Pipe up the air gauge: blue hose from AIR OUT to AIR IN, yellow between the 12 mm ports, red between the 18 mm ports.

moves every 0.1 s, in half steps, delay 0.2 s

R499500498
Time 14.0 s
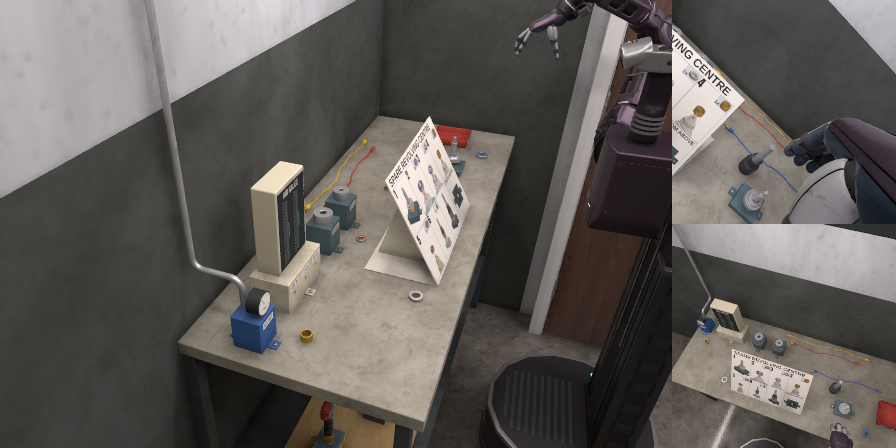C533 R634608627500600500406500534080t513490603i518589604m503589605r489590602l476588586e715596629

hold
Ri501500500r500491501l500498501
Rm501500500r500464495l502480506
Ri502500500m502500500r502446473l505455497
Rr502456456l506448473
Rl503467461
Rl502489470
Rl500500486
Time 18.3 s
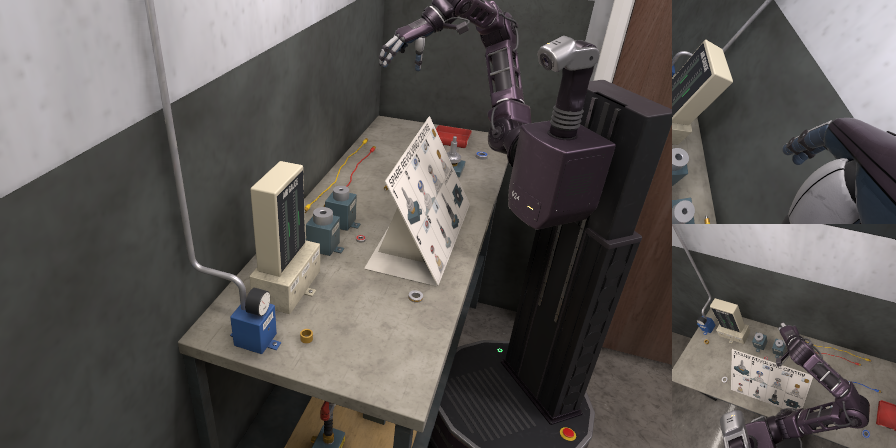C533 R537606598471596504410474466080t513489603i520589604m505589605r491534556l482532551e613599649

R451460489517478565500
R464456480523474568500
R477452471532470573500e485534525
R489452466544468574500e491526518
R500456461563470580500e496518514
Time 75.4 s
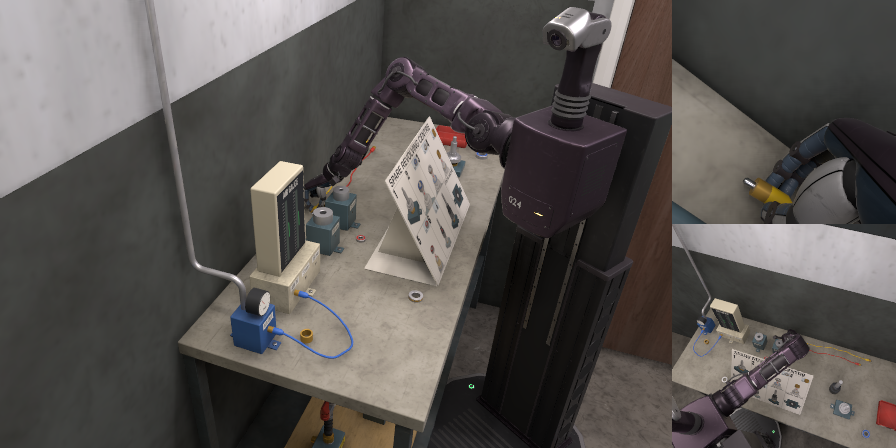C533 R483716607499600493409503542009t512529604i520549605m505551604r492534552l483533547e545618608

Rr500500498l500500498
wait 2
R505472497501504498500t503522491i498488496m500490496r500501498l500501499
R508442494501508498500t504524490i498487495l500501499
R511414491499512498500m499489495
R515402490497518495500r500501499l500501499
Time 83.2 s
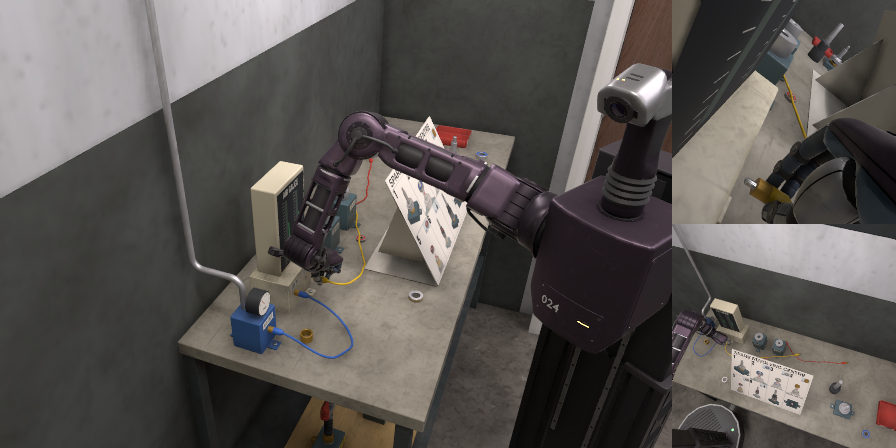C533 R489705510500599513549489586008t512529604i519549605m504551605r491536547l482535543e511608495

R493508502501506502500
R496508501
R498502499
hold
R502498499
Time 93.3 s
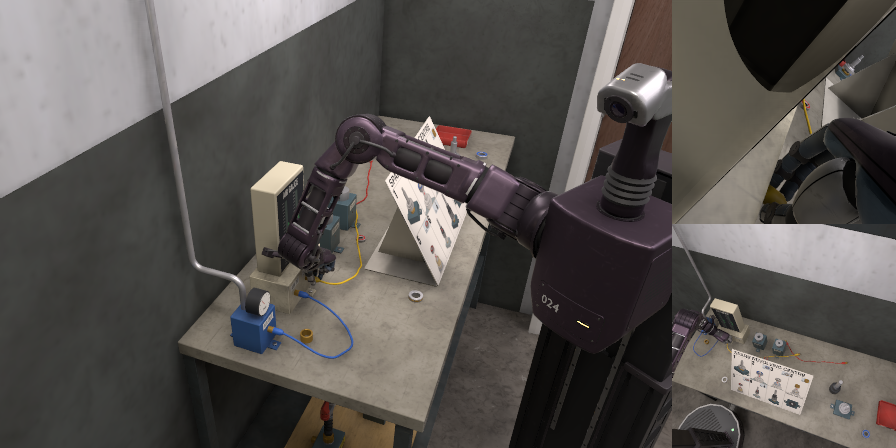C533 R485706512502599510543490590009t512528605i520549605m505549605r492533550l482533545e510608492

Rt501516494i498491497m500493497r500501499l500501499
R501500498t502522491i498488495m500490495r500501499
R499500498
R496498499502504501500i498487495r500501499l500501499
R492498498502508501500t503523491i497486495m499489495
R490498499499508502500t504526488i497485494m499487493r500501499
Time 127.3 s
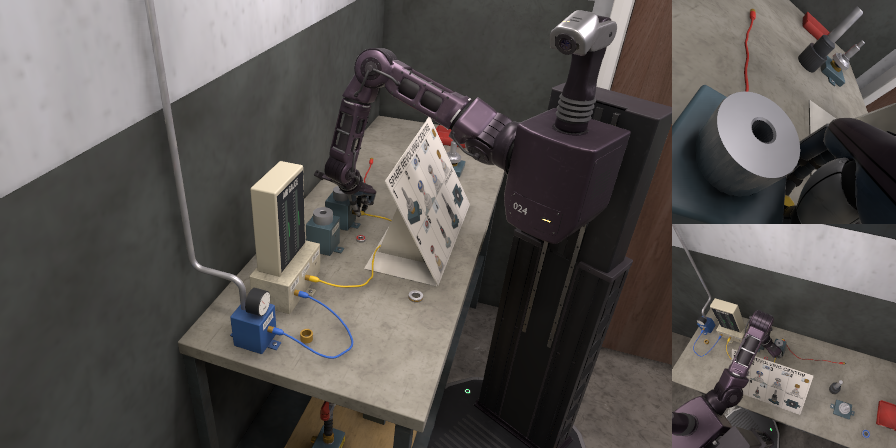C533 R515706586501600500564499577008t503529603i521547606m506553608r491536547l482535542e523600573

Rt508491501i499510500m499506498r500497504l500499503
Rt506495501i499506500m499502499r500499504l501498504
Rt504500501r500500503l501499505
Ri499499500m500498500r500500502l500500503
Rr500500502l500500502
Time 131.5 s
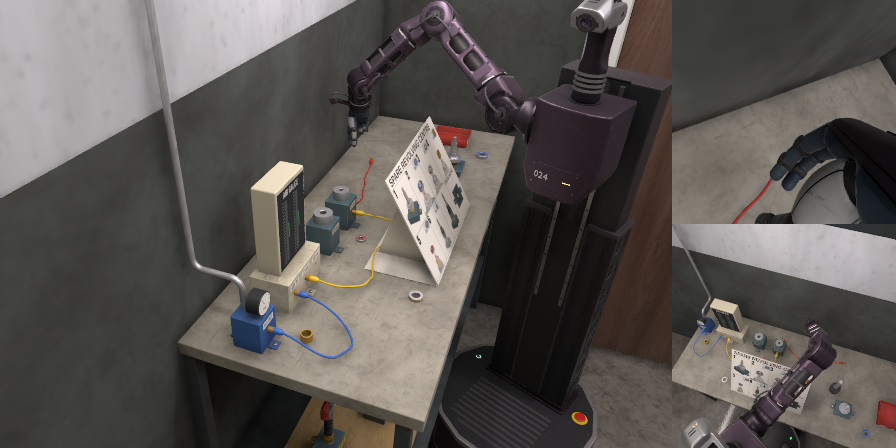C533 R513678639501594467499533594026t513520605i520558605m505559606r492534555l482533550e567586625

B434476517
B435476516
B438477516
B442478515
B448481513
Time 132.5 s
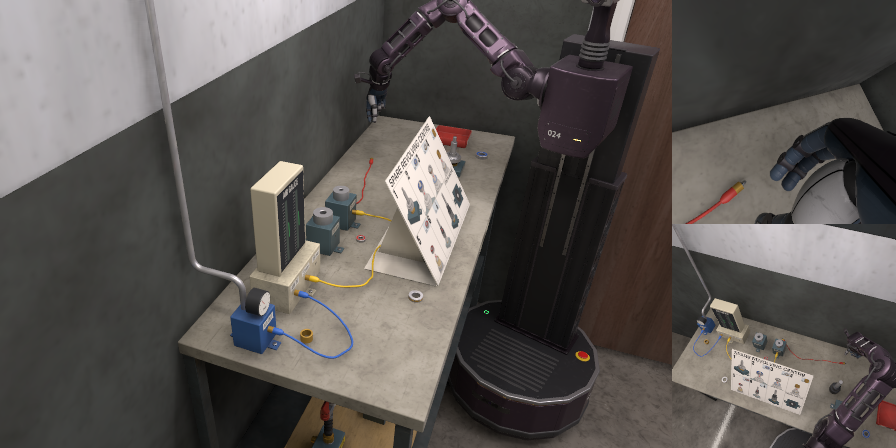C533 R532678687504594467488533594026t513520605i520558605m505559606r492534555l482533550e586586677

B491497503
hold
hold
hold
hold
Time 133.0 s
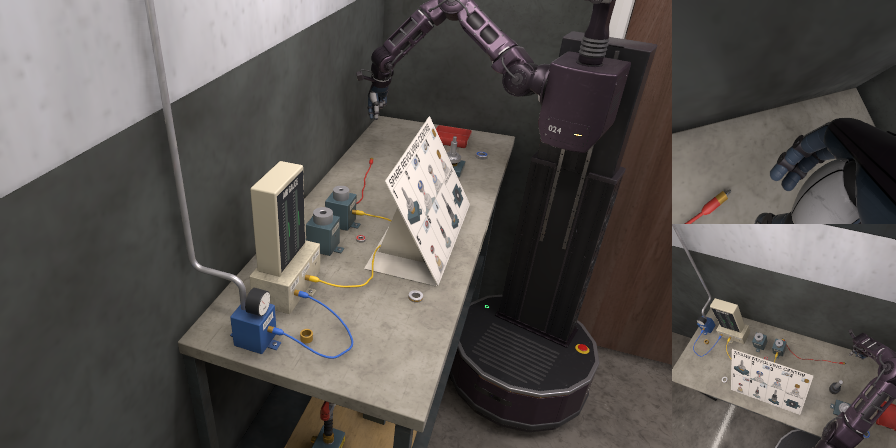C533 R533678692505594467487533593026t513520605i520558605m505559606r492534555l482533550e588586684

R502500501500498500500
R501496498502490501500
R499490498504482501500
R497486497506474502500
R499486498508468502500
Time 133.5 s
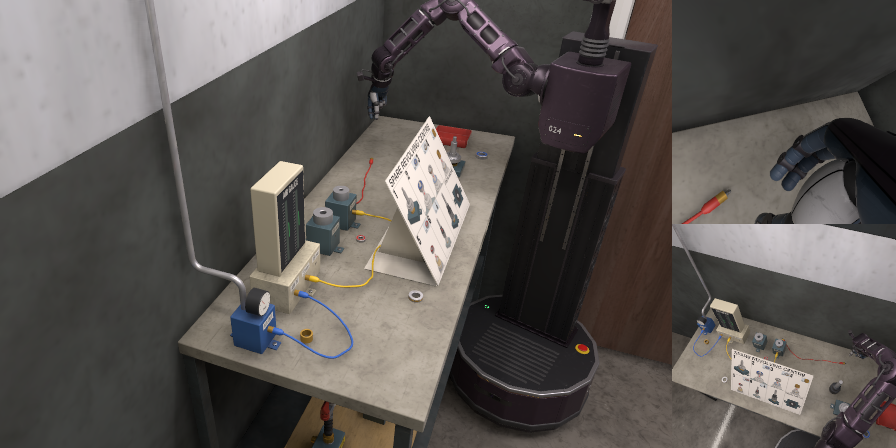C533 R533678691506594468485533593026t513520605i520558605m505559606r492534555l482533550e588586684

R499486498510464503500
R497488495508464502500
R497490495508464502500
R499490498507464504500
R501492498507464506500
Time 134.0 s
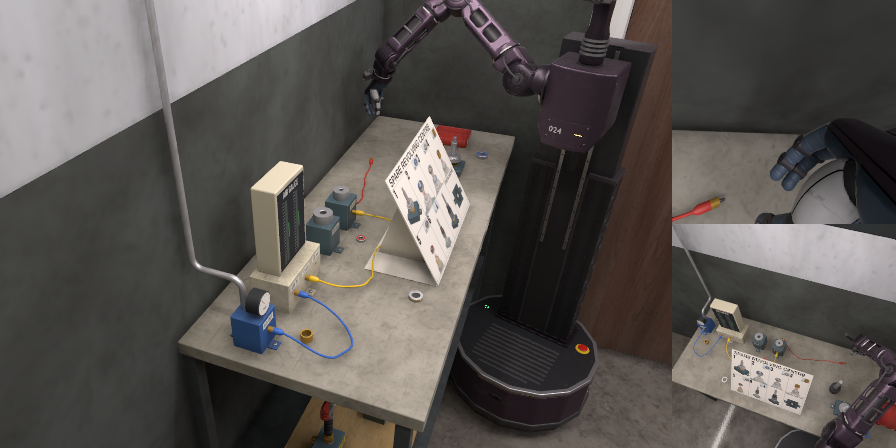C533 R532674691513597477455526586026t513520605i520558605m505559606r492534555l482533550e591583684

R501494496507464506500
R499500496507464504500
R499504496507464506500
R499508496505464505500
R501512498505464505500
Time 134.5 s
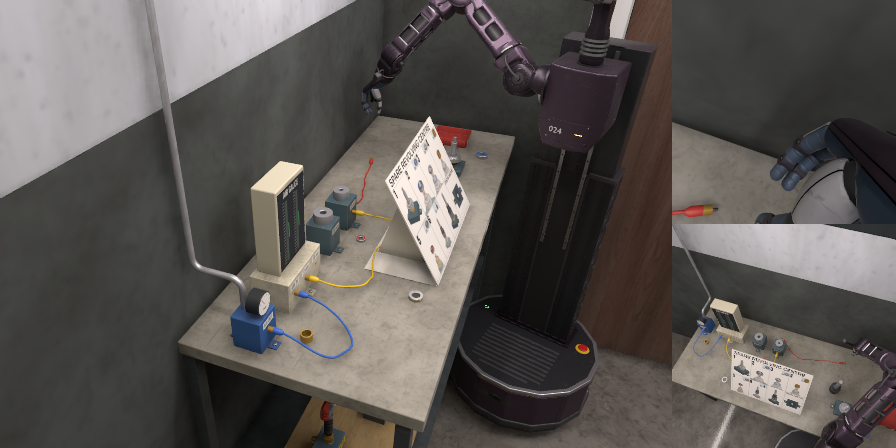C533 R532673691514598487431519570026t513520605i520558605m505559606r492534555l482533550e594582685

R501518498504464507500
R501526498504464507500
R499538498504464507500
R499550498504466507500
R501568498502468507500
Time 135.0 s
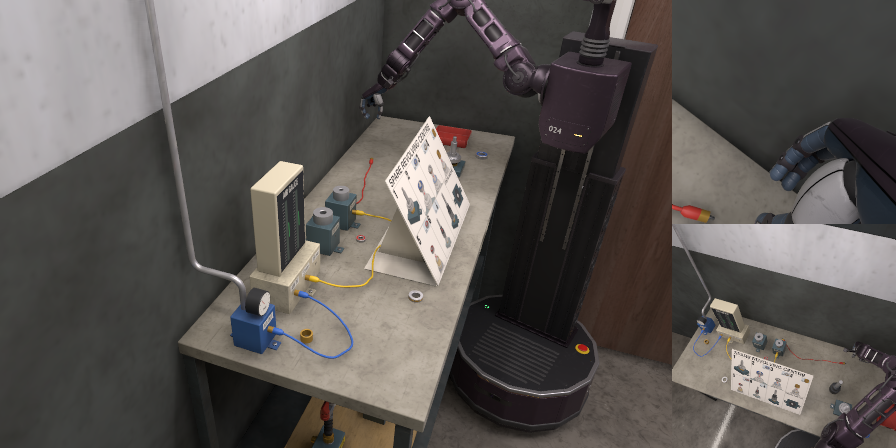C533 R531678692511599496410511541026t513520605i520558605m505559606r492534555l482533550e595583688

R503582497502472507500
R502580494503480505500
R500568494501488504500
R502552494501492502500
R501536496
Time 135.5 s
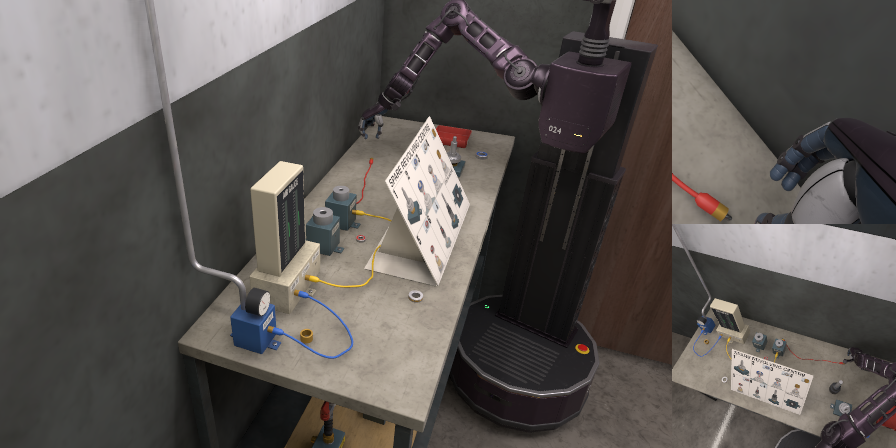C533 R531695691506600500402506519026t513520605i520558605m505559606r492534555l482533550e595600698

R502518499
hold
hold
hold
R500520484
R502542471498500499500
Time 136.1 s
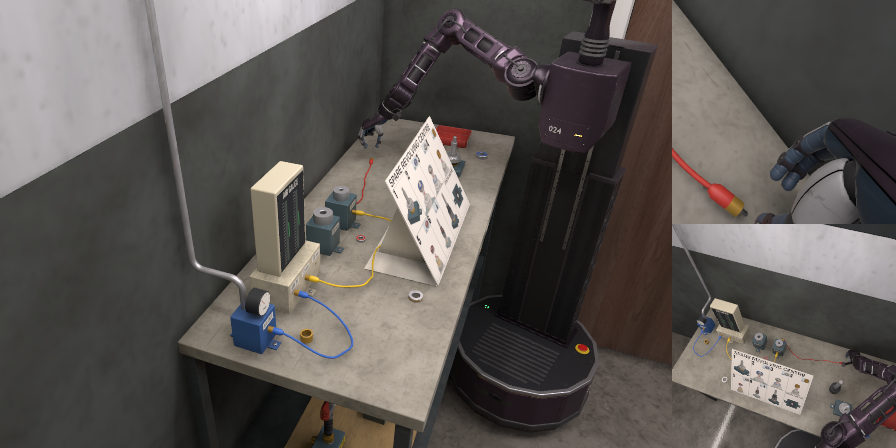C533 R531704691505600501401505516026t513520605i520558605m505559606r492534555l482533550e594608701

R502548471
R500542484
R500534492
R501524496
R501512496
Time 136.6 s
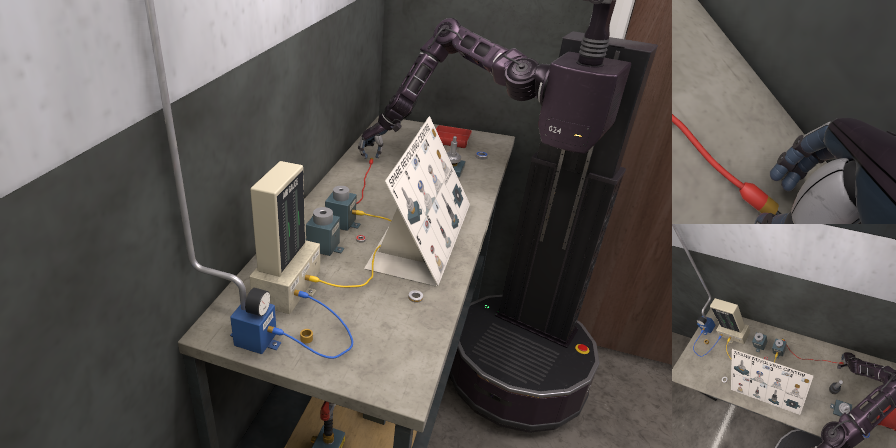C533 R531712687506600500401506516026t513520605i520558605m505559606r492534555l482533550e592616701

R501504498
hold
Ri500501500
Rt500505500i500496500m500495500
R502502499500500500500
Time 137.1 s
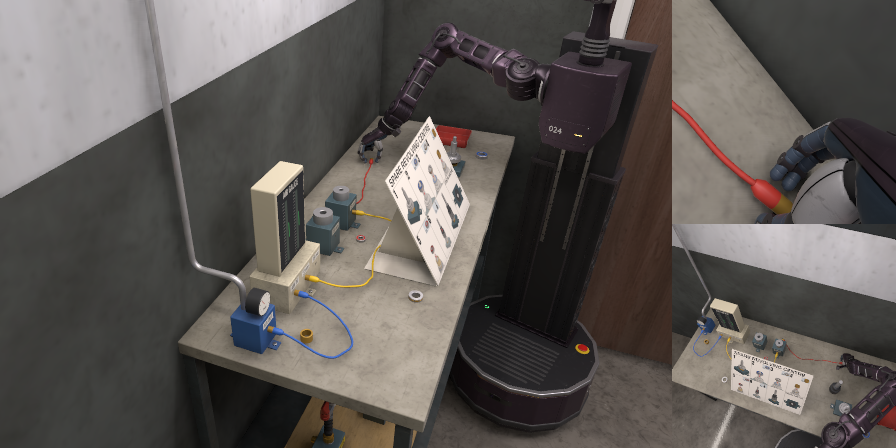C533 R531716686505600500401505516026t513520605i520558605m505559605r492534555l482533550e590618701

Rt500505500i500496500m500495500
Rt500505500i500495500m500495500
Rt500505500i500495500m500495500
Rt500505500i500495500m500495500
Rt500500499i500495500m500499500
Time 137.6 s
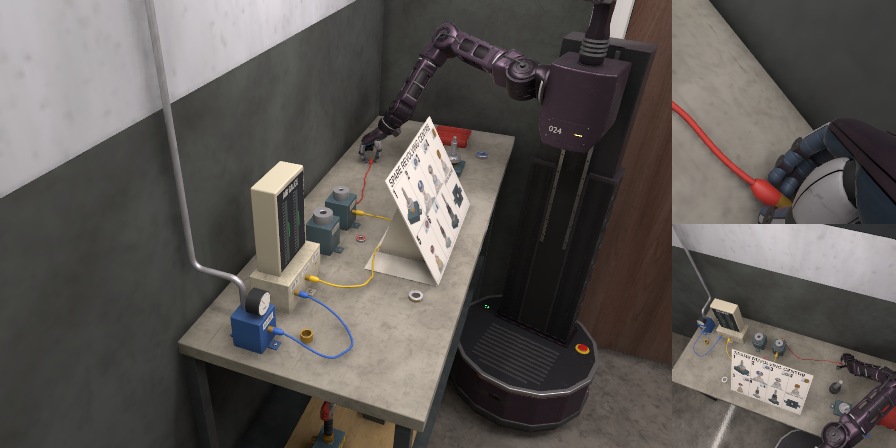C533 R531716687505600500401505516016t513525605i520555605m505553605r492534555l482533550e591619701

Ri500495500
R503504497t500506498i500498499m500497499
Rt501514496i499496498m499494497r500500498l500500499
Rt502520494i498494497m499491496l500500498
Rt502520493i498492497m499491496r500500498
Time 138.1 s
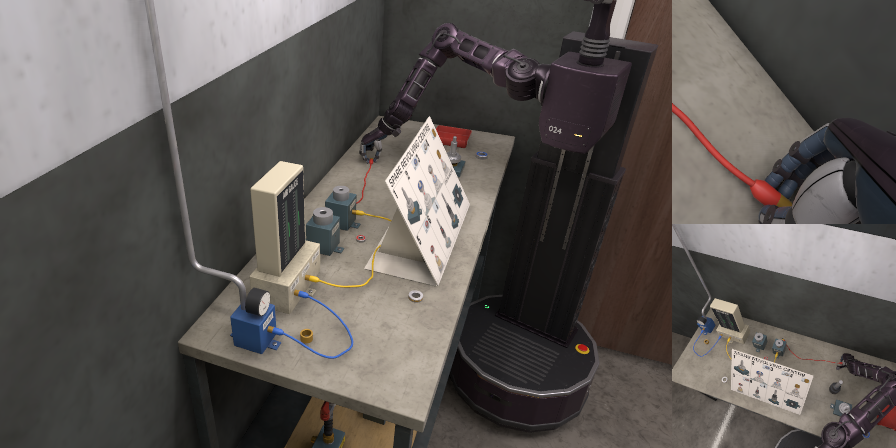C533 R531716687505600500401505516011t513527604i520550605m506550606r492534555l482533550e591619701

Rt502518494r500500498l501500498
Ri499491497r500500498l501500498
Rr500500498
Rr500500498l500500498
hold
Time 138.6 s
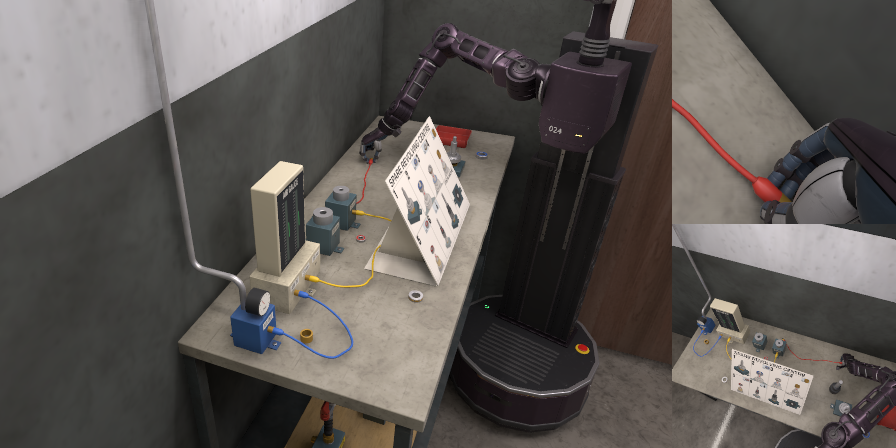C533 R531716686505600500401505516008t513529604i520551605m505550605r492534552l483533547e591619701

Rr500500498l500500498
hold
Rt501518494r500500498l500501498
hold
hold
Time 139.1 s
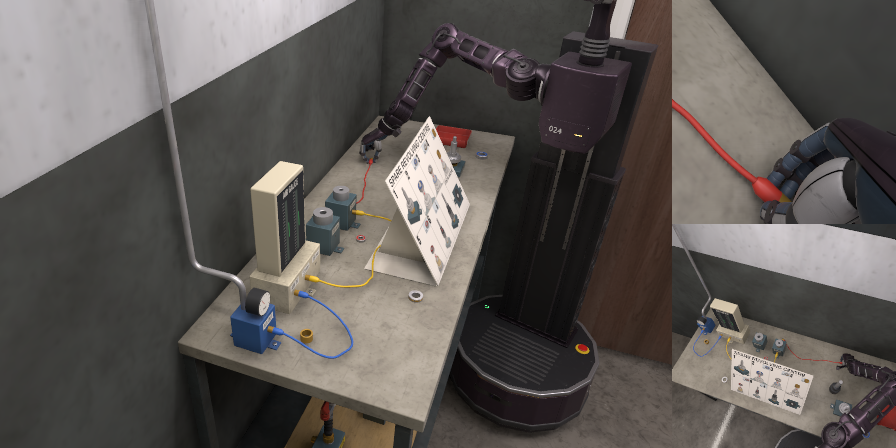C533 R531716686505600500401505516008t513529604i520551605m505550605r492534549l482533544e591619701

R508492517500504500500r500501499l500501499
R515484537500512500500
R527482559500520500500
R538484573500526500500
R543490576500528500500m500490496r499501499
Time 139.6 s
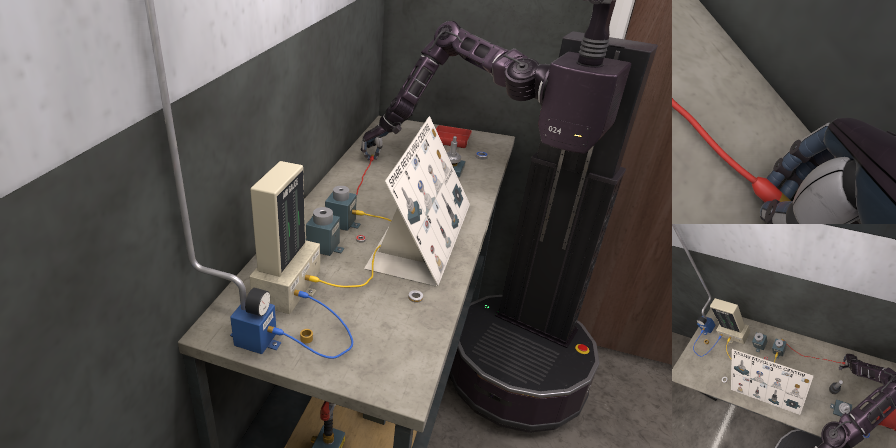C533 R533714692505600499402505522008t513529605i520551605m505550605r492535548l482535543e593617702

R545498572500528500500
R542504559502524501500
R537508547502520499500
R528512533501516498500
R520514518500512500500
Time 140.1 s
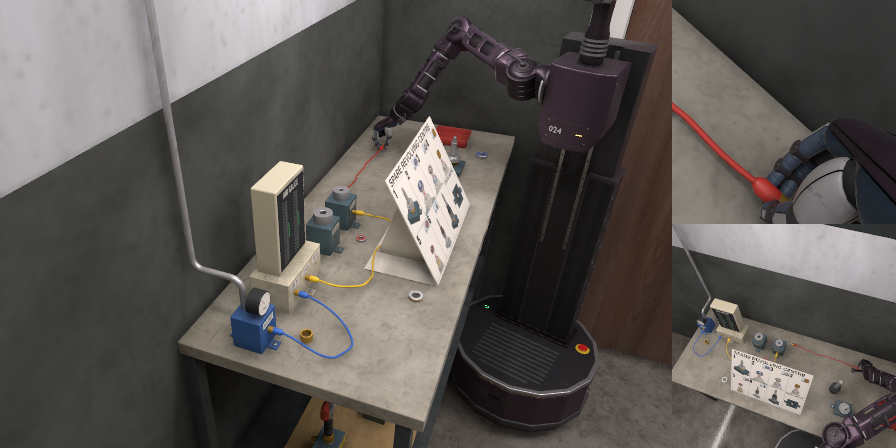C533 R542713709504600498409505542008t513529605i520551605m505550606r491536547l482535543e603615707

R511510507
hold
hold
hold
hold
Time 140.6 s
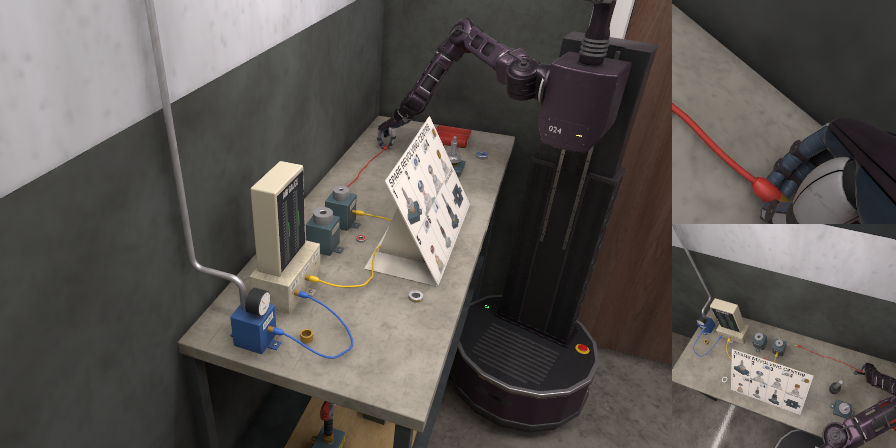C533 R547716714504600498413505550008t513529605i520550605m506550606r491536547l482535543e606617709

hold
hold
R499500496
hold
hold
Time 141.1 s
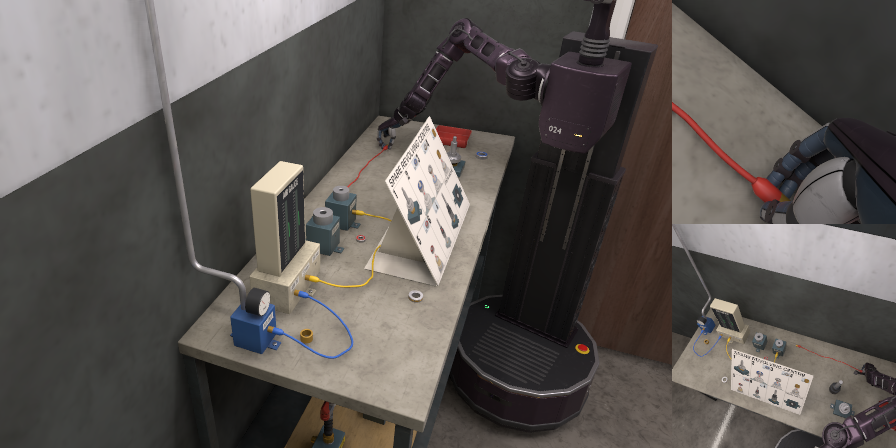C533 R547716714504600498413505550008t513529605i520550605m506550606r491536547l482535543e606617708

hold
Rt501509497i499496499m500495498
Rt500501500i500500501m500499500
Rt500498500i500502500m500502500
Rt500496500i500504500m500505500
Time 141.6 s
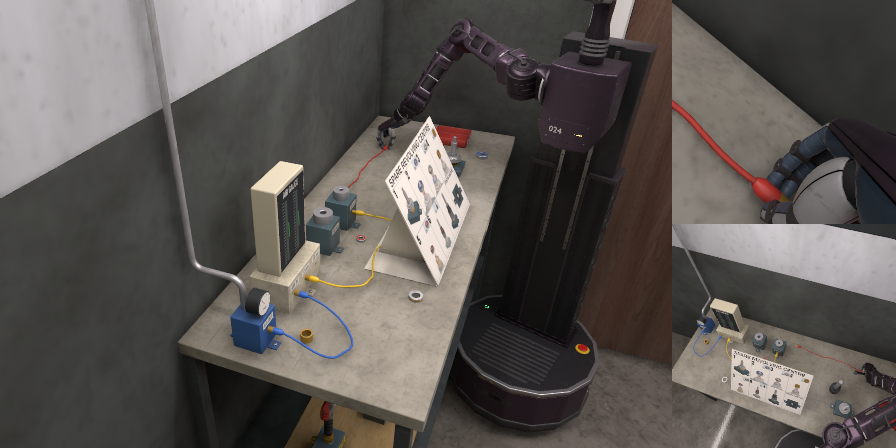C533 R547716714504600498413505550009t513528605i520551605m506550606r491536547l482535543e605617708

Rt500491499i500510499m500510499r500500501l500500501
Ri500511499m500510499r501497503l501498502
Rt500495500i500510500m499508500r500499505l500498504
Rt500499500i500506500m500502500r500499503l500499503
Rm500499500r500500502l500500502
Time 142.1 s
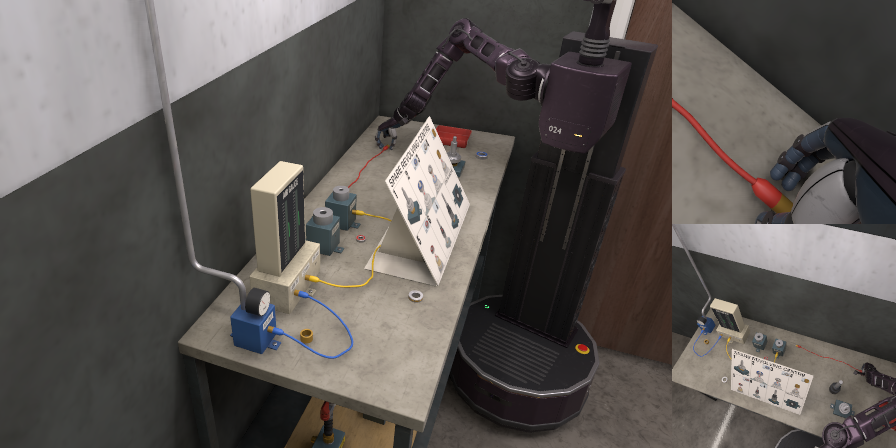C533 R547716714504600498413505549028t513520604i520560605m506560605r492534549l482534544e605617708

Rm500498500r500500502l500501503
R502486494
R507460489500498500500i500500501r500500502l500500501
R493442471498494499500i500496500r500500502l500500501
R467440445497488497500i500495500e471448476
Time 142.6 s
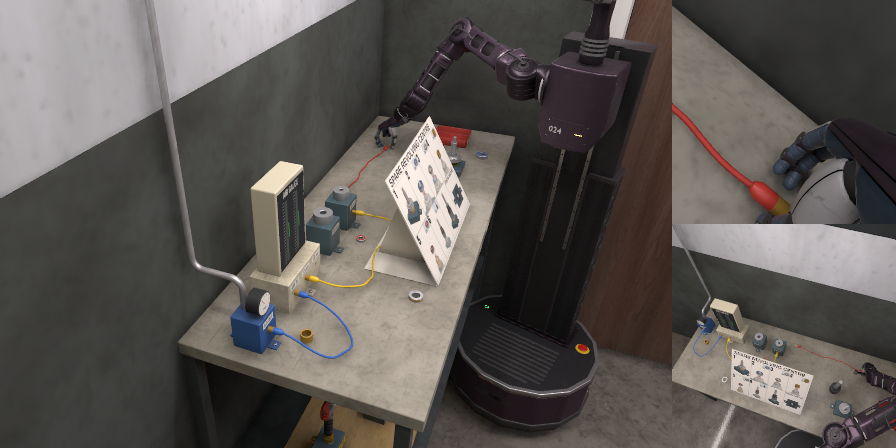C533 R547714714504600498413505549030t513519604i520564605m505560605r492534553l482534549e606616708

R442448424495484496500i500495500r500500502
R433458419493484496500
R434464416493484496500l501499501
R439464413495486496500
R440468407494486498500
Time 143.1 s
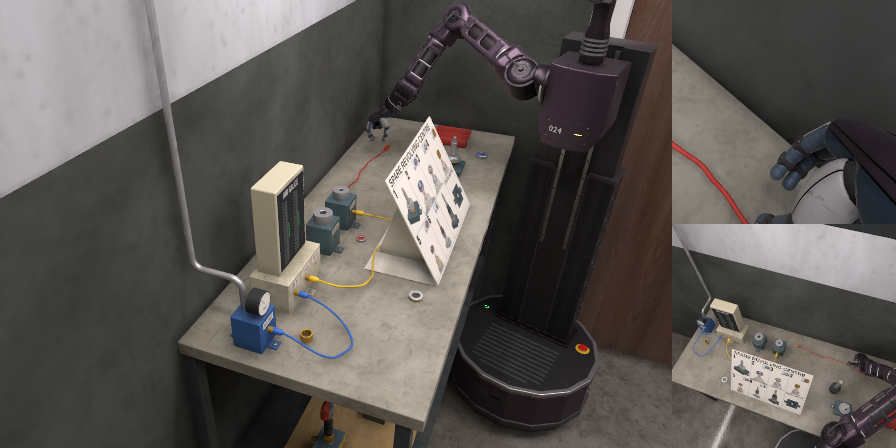C533 R536700698508600495408509539027t513520604i520559605m505559605r492534555l481534549e598603702

R441474405494488500500
R441482405494490500500e461518477
R443484404496490501500e464530482
R447490405496492501500
R448500403495494503500
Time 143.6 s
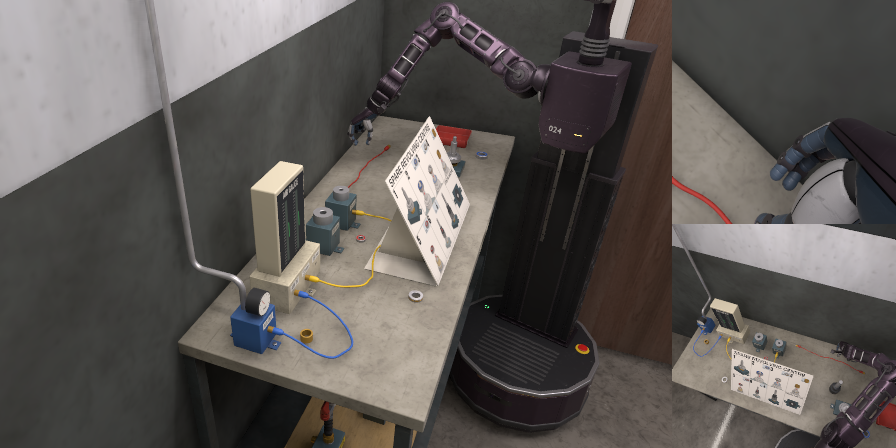C533 R520694674510599491405512528027t513519604i520559605m505559605r492534556l482533550e585601692

R449510399495496505500
R453516398496498505500
R458522402496500507500
R462530403497504510500
R467534410497506512500
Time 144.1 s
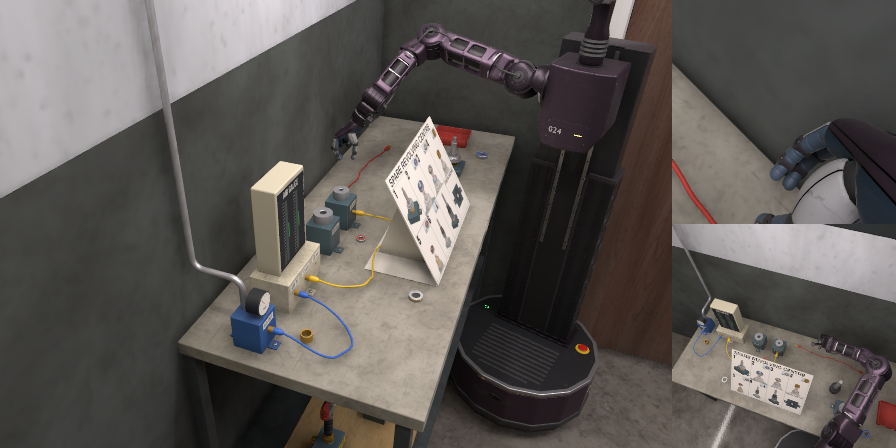C533 R507695648508599488403511524027t513520604i520559605m505559605r492534556l482533550e575615686

R473534424497508512500
R483528441499508512500
R491518456499508510500
R497508472500506508500
R501504488
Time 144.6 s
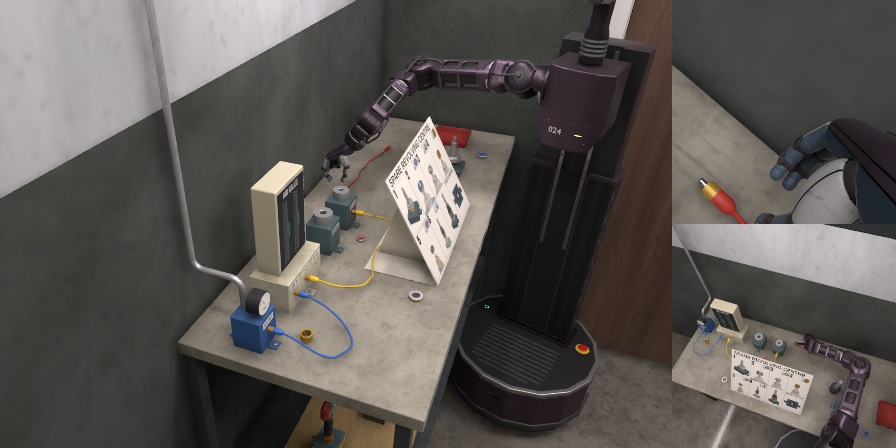C533 R499704629499599485404503529027t513520604i520559605m505559605r492534556l482533550e567637677

hold
hold
hold
hold
hold
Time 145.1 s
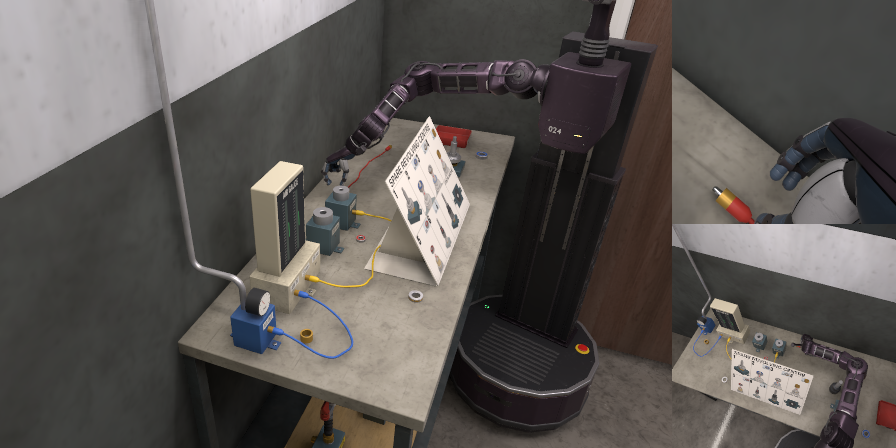C533 R499705626496599485405501531027t513520604i520559605m505559605r492534556l482533550e566640675

R504498501
hold
hold
hold
R499518487500502500500
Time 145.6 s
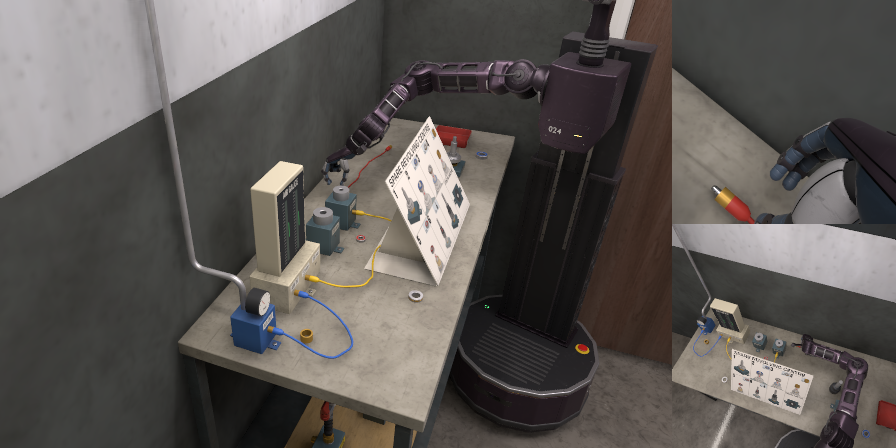C533 R499704626496599485405501531027t513520604i520559605m505559605r492534556l482533550e566640675

R496538476
R496544476498502499500
R498538485
R502530494
R502522499
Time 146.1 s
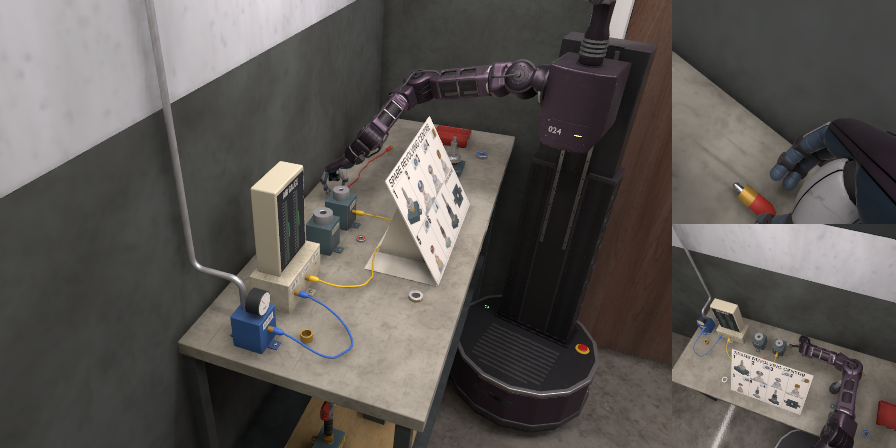C533 R498712623497599485405502532027t513520604i520559605m505559605r492534556l482533550e565646671

R502512499
hold
hold
R502504501t500505500i500495500m500496501
R502506501
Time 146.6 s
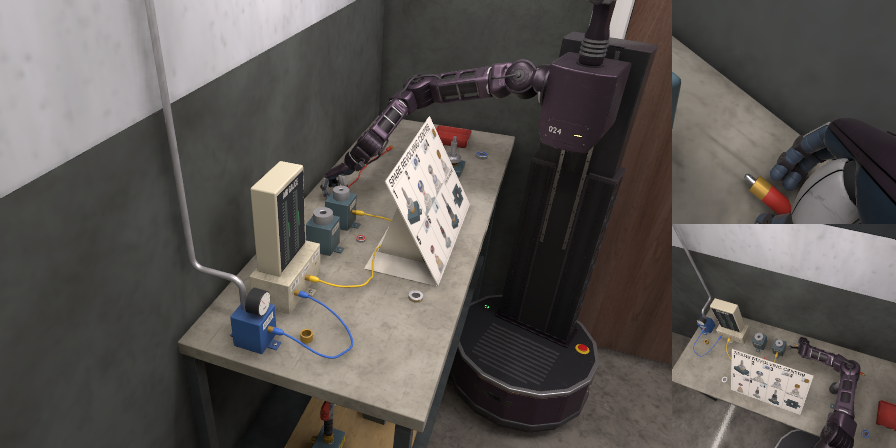C533 R498716622496599484405502532026t513520604i520559605m505559605r492534556l482533550e565649670

Rt500505500i500495500
Rt500504500i500495500m500495500
Rt500504500i500495500
Rt500504500i500495500m500495500
Rt500499500i500499500m500496501
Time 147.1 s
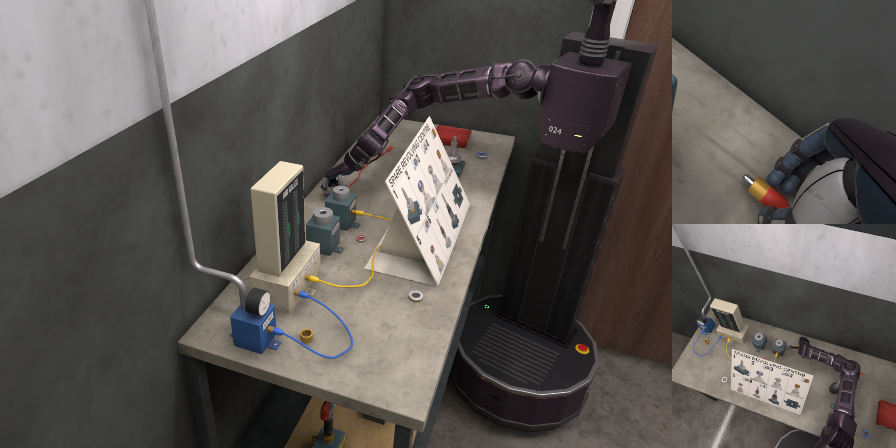C533 R498716623496599485405501532015t513525605i520552606m505554605r492534556l482533550e565649670

Rt500499500
Rm500496501
Rm500496501
Rt500502499i500498499m500500501
Rt500510497i499495498m500499499r500500499l500500499
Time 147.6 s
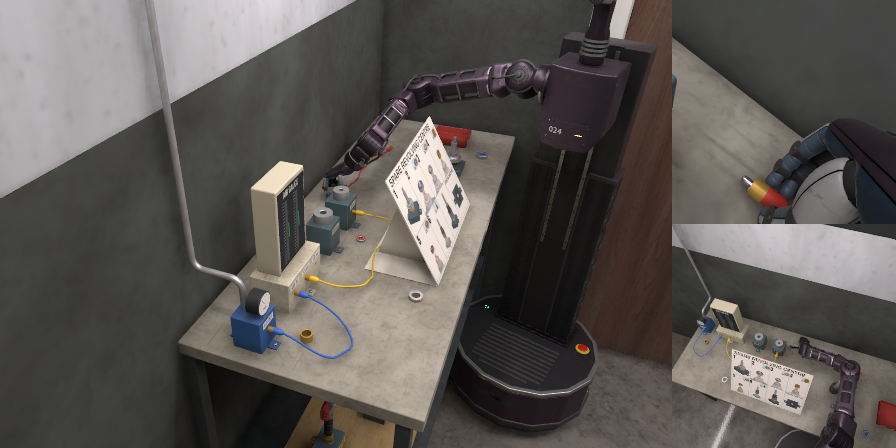C533 R498716623496599485405501532012t513525605i520551606m505550605r492534556l482533550e565649670

Rt501516495i499493498m499496498r500500497l500500498
Rt502520493i498491497m499493496
Rt502518494l501500498
R504504499r500500498l501501498
R508490502496506493500m500493497r500500498
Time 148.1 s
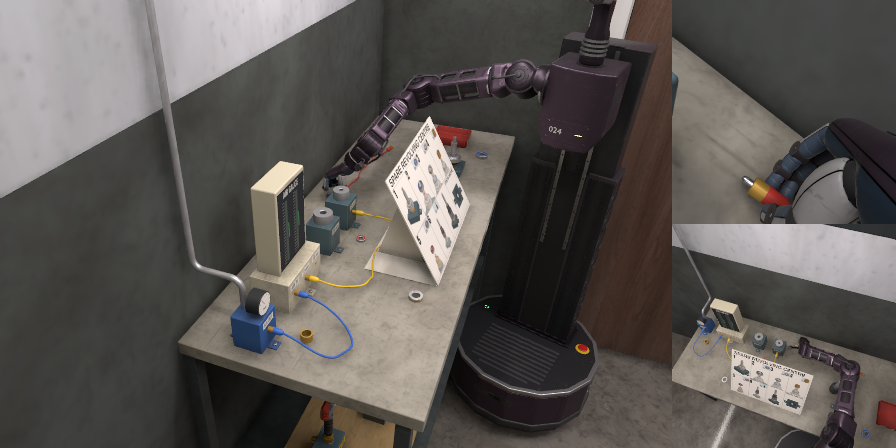C533 R498716623496599485405501532009t512527604i520549605m505549604r492533553l482533548e565649670

R512474503494514486500r500500498l500500498
R517460505489520478500t502514495i499492497m500494497r500500498l500500498
R526456505487524474500t501511497i500493498m500495498r500500498
R531454507485524473500t501512496r500500498l500500498
R535454508485524473500t501514495i499492497m499494497r500501498
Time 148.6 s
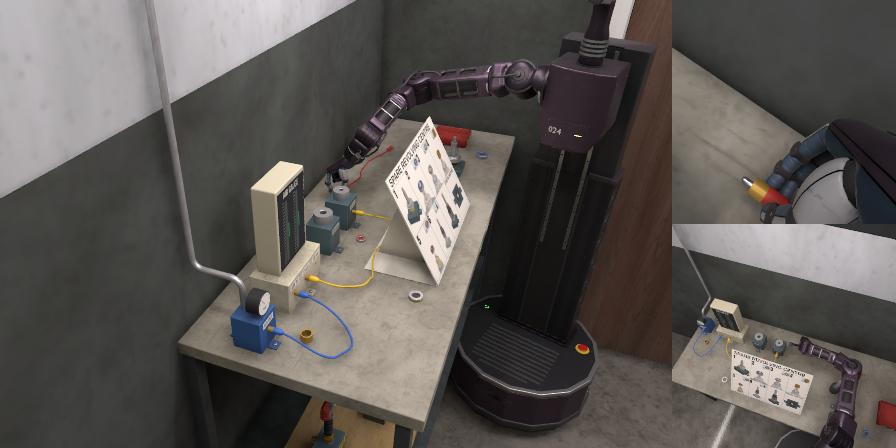C533 R501711623505598479410514542009t512528604i519549605m505549604r492533550l482534545e565646671

R539454509483526472500t502516495i498492497m499492497l500501498
R542454507480524474500t502517494r500501499
R545454508480524474500i498492497r500501499
R549454509480524476500
R554454508479526478500
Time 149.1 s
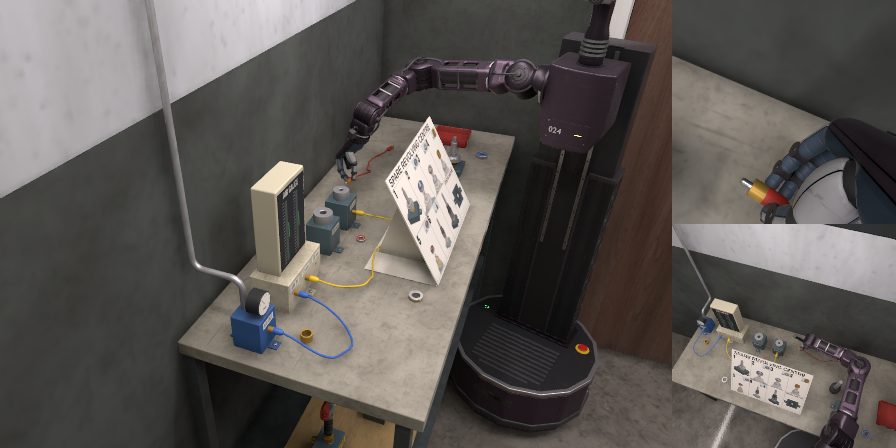C533 R511699625521590461428541556008t512527604i520548605m505549605r492534548l482534543e566637676

R556454509477526477500
R558454510477524477500m499492496r499501499
R556456509477524479500
R550462507479520484500e534446528
R544466506481518486500e532460525
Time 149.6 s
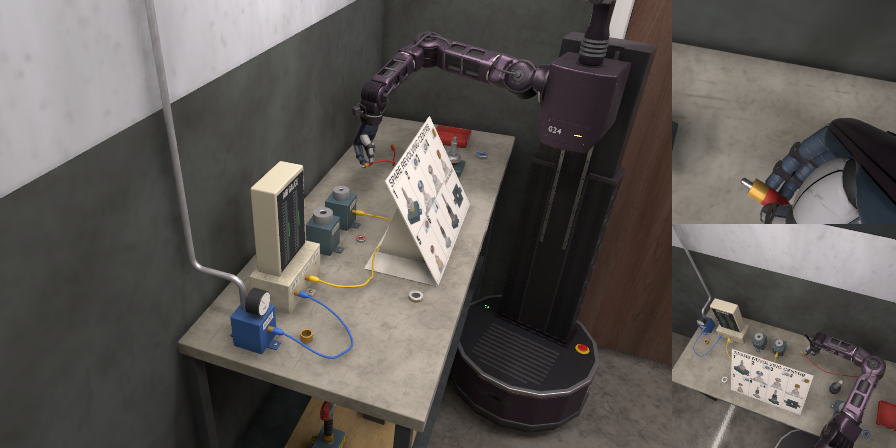C533 R525687627526575440451564559008t512528604i519548605m505549605r492535547l482535543e572621684

R534474505484514489500
R522482504489510493500
R512490501t502511497i499494498m500494497
hold
hold
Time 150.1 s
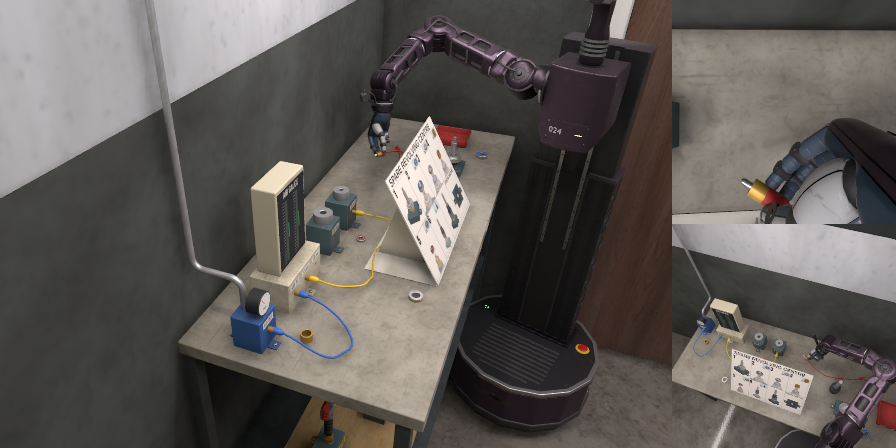C533 R533680628523564427466576555008t512528604i519548605m504549605r491536547l482535543e579610690

hold
hold
hold
R501500496
hold
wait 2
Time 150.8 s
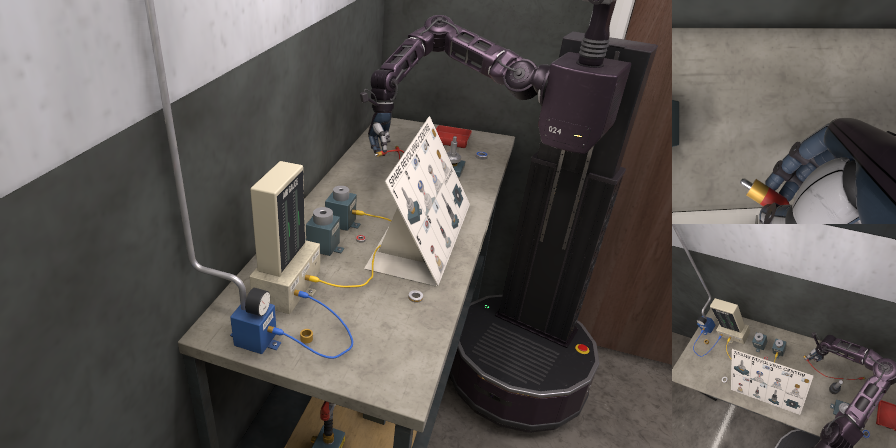C533 R534680628524564427466576555009t512527604i519548605m504549605r491536547l482535543e579610690

B502501500
B508503501
B517506501
B527510501
B536513502
B544516503
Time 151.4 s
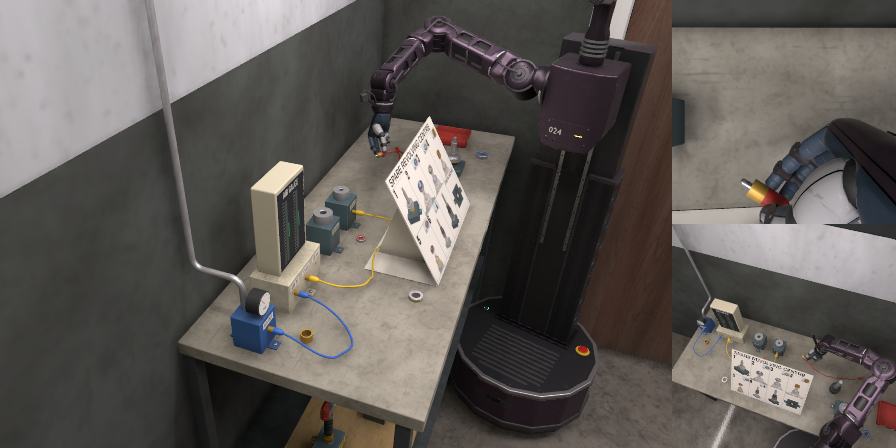C533 R533680625524563426465576555009t512527604i519548605m504549605r491536547l482535543e578610686

B551518503
B557520503
B561521503
B564523503
B566524503
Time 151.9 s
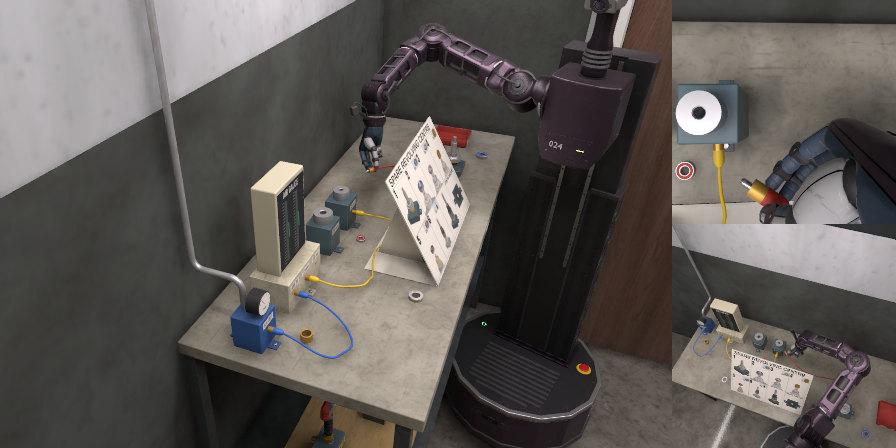C533 R524680599524564427465576555009t512527604i519548605m504549605r491536547l482535543e569610661

B567524504
B566524504
B563523504
B559521503
B555520503
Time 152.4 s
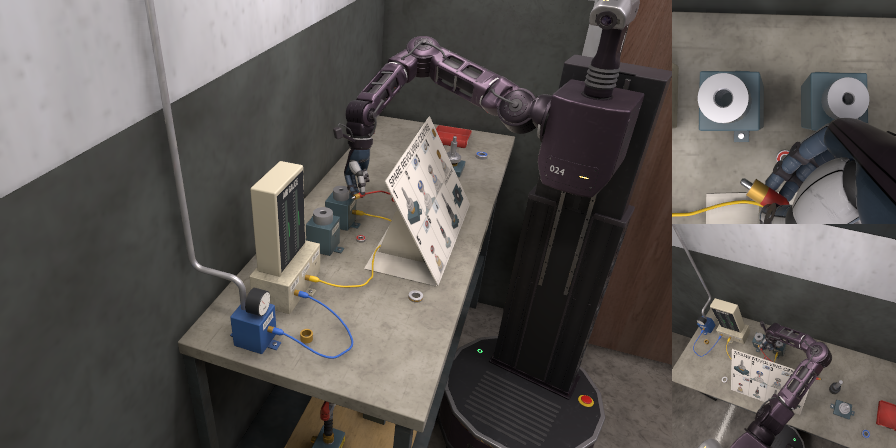C533 R512680562525564427464576554009t512527604i519548605m504549605r491536547l482535543e557610625

B549518503
B542515502
B534512502
B526509501
B517506501
